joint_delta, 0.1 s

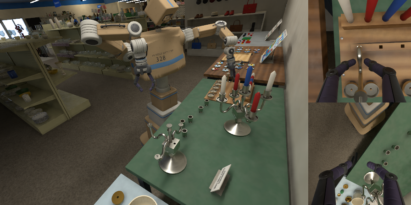R joints 146 51 -123 133 -77 31 114, 288 -324 262, 0 0 -100, 62 78 0, 36, tips 0 -27 146, 0 26 146. L joints 109 73 -128 111 -59 -16 -125, 364 479 68, 25 10 -96, 35 -94 -1, 19, tips 0 19 146, 0 -17 146. Torso joints 481. Base. Camera 958 -690 637, -73 44 -53, 58 81 -12

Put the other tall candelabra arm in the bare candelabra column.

Ri500501500 L500501500502500499500499t500498500i500501500 B500500500
